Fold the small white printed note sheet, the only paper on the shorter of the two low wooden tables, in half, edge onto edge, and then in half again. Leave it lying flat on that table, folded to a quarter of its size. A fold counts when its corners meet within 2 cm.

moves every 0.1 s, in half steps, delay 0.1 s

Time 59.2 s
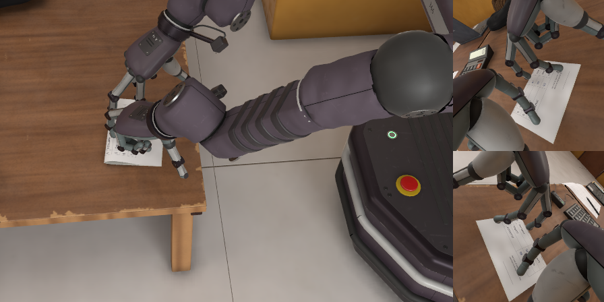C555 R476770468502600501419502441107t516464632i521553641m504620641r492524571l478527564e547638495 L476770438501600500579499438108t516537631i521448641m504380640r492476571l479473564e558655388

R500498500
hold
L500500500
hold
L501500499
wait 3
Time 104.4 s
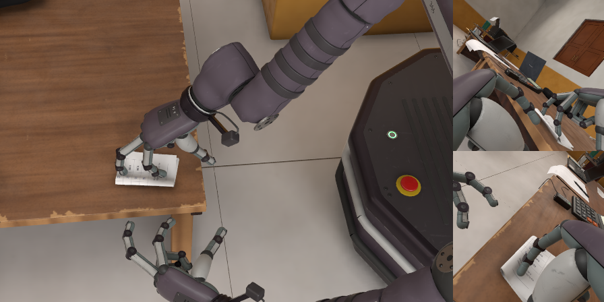C555 R484775432501600500403501475108t516463631i521552640m503620640r492524571l478527564e569651444 L490775402486509599596525512109t516537631i521447641m504380640r492476571l479473564e589716356

R514506440500484497500 L499502501
R514506440500484497500 L499502499
R514506443500484497500 L499502499
R512506453500486497500 L499504499
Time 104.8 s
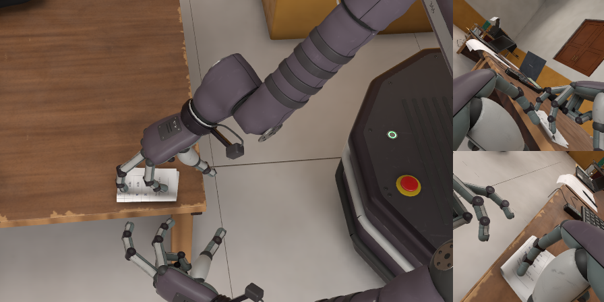C555 R486775423500600500405500468108t516463631i521552640m503620641r492524571l478527564e571652442 L490776402486509599596525512109t516537631i521447641m504380640r492476571l479473564e589717357

R511506463
R510508476500492497500 L499504501
R507508484
L499502501
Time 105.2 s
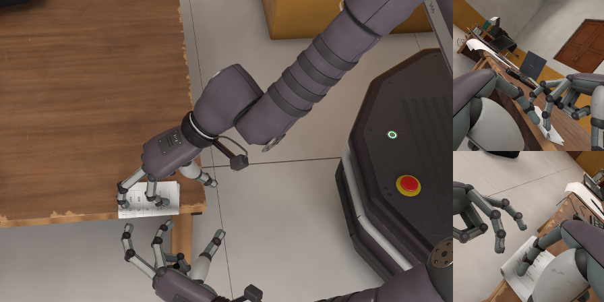C555 R487775417500600500407500463107t516463631i521552640m503620641r492524571l478527564e572653441 L490776402486509599596525512109t516537631i521447641m504380640r492476571l479473564e589718358

hold
hold
R506508500
hold
